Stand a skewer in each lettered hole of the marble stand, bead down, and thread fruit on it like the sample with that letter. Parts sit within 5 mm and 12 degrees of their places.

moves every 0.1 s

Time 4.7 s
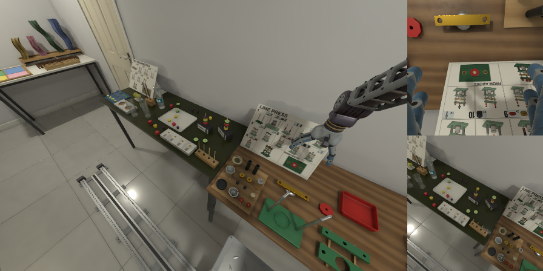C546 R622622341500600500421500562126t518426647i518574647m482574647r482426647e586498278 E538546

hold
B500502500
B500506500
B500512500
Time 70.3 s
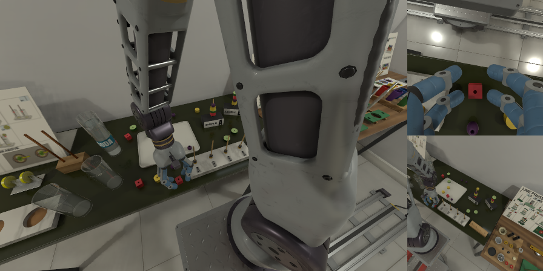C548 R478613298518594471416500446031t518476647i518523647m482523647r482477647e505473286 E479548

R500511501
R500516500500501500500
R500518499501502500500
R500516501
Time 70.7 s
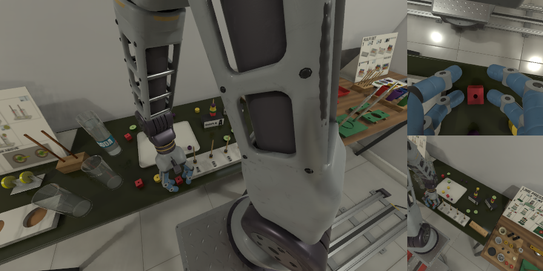C548 R478620298518594471415500447031t518476647i518523647m482523647r482477647e500475290 E479548

R499510501
R499504501
hold
hold
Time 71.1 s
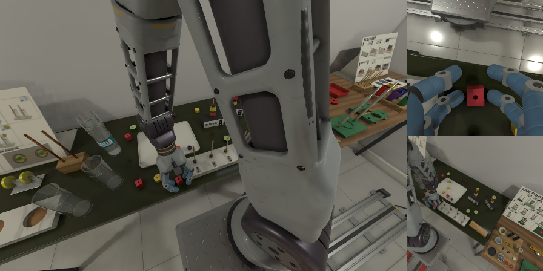C548 R478621299518594471415500447031t518476647i518523647m482523647r482477647e498477292 E479548

hold
hold
Rt500504500i500496500m500496500r500504500
Rt500505500i500494500m500495500r500505500
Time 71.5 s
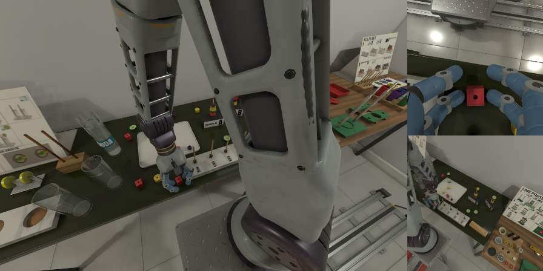C548 R478621299518594471415500447027t518478647i518521647m482522647r482478647e498477292 E479548

Rt500505500m500495500r500505500
Rt500502499i500498499m500498499r500502499
Rt500505499i500493498m500493498r500507498
Rt500505499i500493498m500493498r500507498
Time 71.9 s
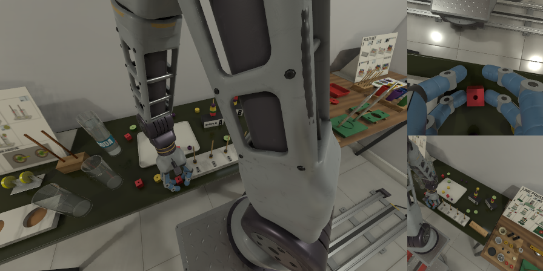C548 R478621299518594471415500447018t518483646i518517646m482518646r482482646e498477292 E479548

Rm500493498
Rt500501499
R500497500t500498501i500504501m500498500r500502500
R501491500
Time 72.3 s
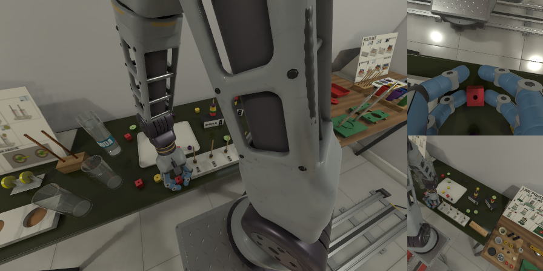C548 R478620299518594471415500448012t518485646i518513645m482518647r482482647e499476292 E479548

R501481501r500503500
R501469501i500502501m500497500
R501460501m500496500r500504500
R501454501499502500500
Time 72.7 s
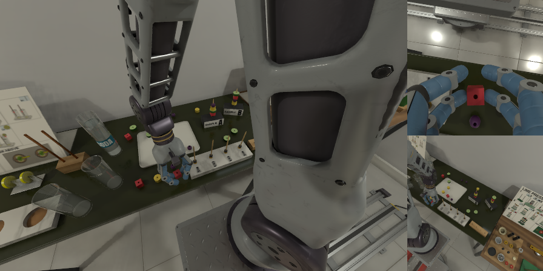C548 R478606299517594471415500448016t518484647i518516646m482518648r482482648e508471284 E479548

R503455505499504500500m500495499r500505499
R506460511500505499500
R510467517500506499500m500494498r500505498
R515473523499506500500
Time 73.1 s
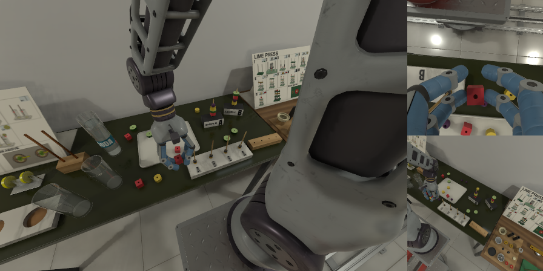C548 R481591303515594470411500454016t518484647i518516647m482518648r482482648e521467276 E479548

R518479528499506500500r500506498
R519483531500506499500m500494498r500506498
R517489528500505499500m500493498
R513495522500504499500m500493497r500507497
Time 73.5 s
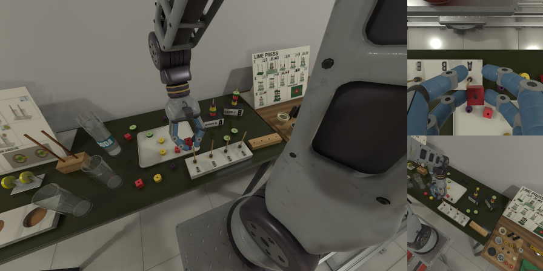C548 R489583317512594468407499463016t518484647i518516647m482518647r482482647e526466277 E479548

R508501514
R504506506501501500500m500493497
R501507502
Rm500492497r500508497
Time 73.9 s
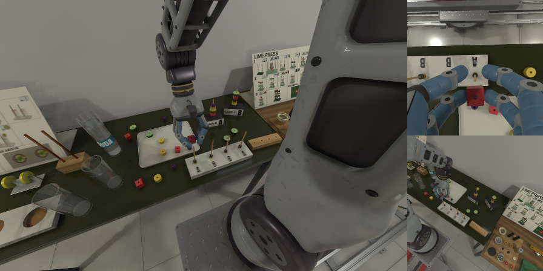C548 R491585319512594468407500464016t518484647i518516647m482517647r482482647e525467279 E479548

hold
hold
hold
Rm500491497r500509497
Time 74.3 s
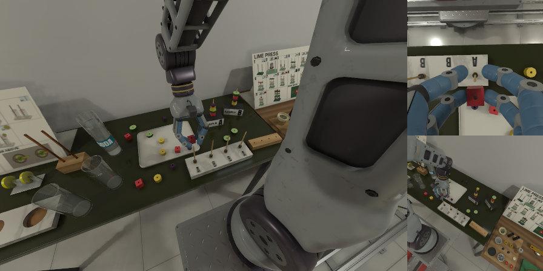C548 R491585319512594468407500464016t518484647i518516647m482517647r482483647e525467279 E479548

hold
hold
R503500495499500500500
R505501490499500499500m500490497r500510497
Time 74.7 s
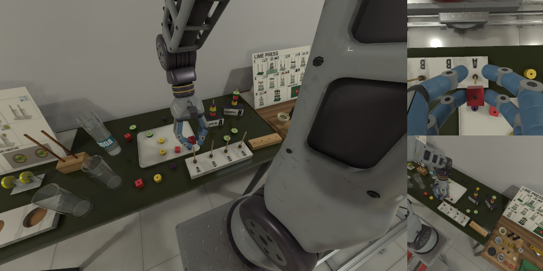C548 R492585318512594468407500464016t518484647i518516647m482517647r482483647e525466279 E479548

R504502491
R502503494
R501505497499500500500
R499507499m500489497r500511497
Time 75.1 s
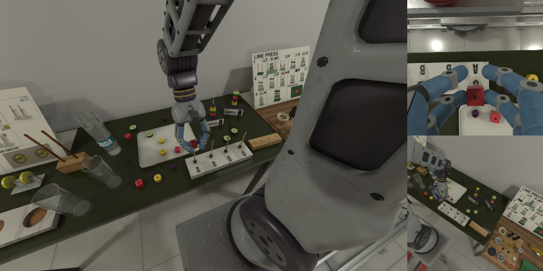C548 R492587316513593467407500464016t518484647i518516647m482517647r482483647e526466278 E479548

R499513500499500499500
R499520500499500497500
R499529502499500496500
R499535503499500497500r500512496
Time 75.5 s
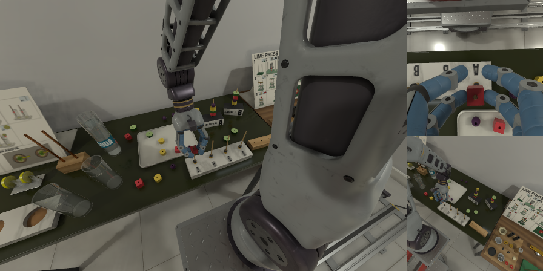C548 R492595316516592466407503464016t518484647i518516647m482517647r482483647e520468285 E479548

R499537502499500497500m500488496
R498534500499500497500
R498524499
R499514499
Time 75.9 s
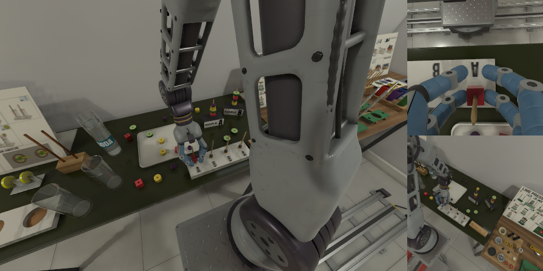C548 R492609316520591464407506464016t518484647i518516647m482517647r482483647e511474296 E479548

R500506500
R500502500m500487495r500513496
hold
hold
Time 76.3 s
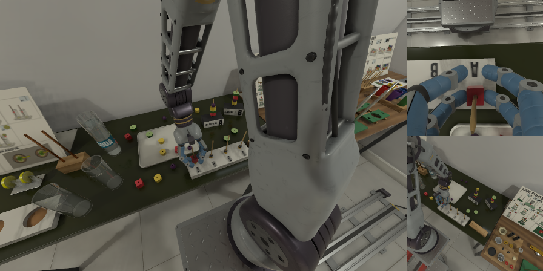C548 R492610316520591464407506464016t518484647i518516647m482517647r482483647e510474297 E479548

Rt500498500i500502500m500489495r500511495
Rt500494500i500505500m500493496r500507496
Rt500491500i500509500m500498496r500503496
Rt500492500i500508500m500501497r500500497
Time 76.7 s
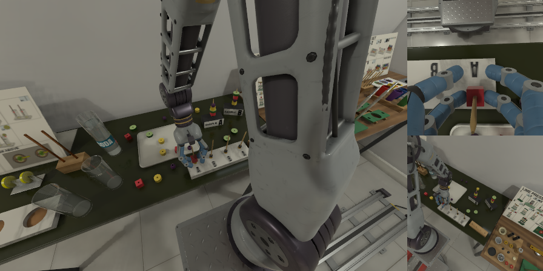C548 R492610316520591464407506464030t518477647i518522647m482518645r482482645e510474297 E479548

Ri500506500m500502498r500498498
Rm500503499r500497499
Rm500504500r500496500
Rm500506502r500494502
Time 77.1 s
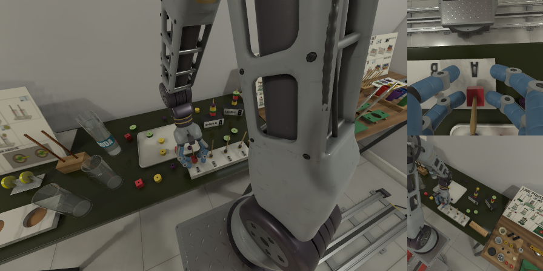C548 R492610316520591464407506464037t518474647i518526647m482521644r482479644e510474297 E479548

Rm500505503r500495502
Rm500504502r500496502
Rm500502501
hold
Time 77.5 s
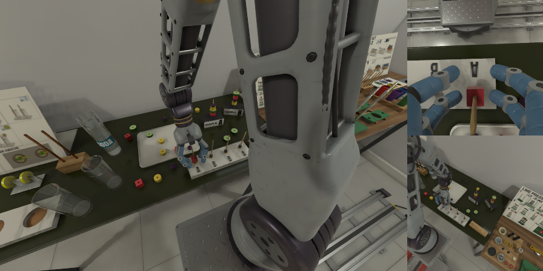C548 R492610316520591464407506464037t518474647i518527647m482526646r482474646e510474297 E479548

hold
R501494499502500504500
R502486498504500508500
R502472498503500506500
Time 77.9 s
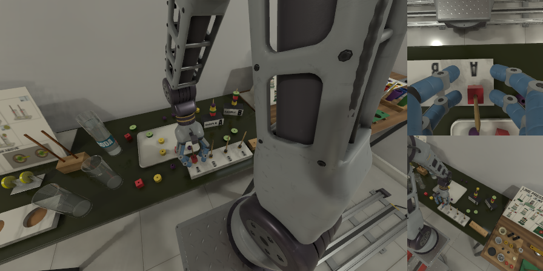C548 R492606316513594467407501464037t518474647i518527647m482526646r482474646e515472292 E479548

R500461500501500502500
R498454501
R497454502500500500500
R497460503500499500500
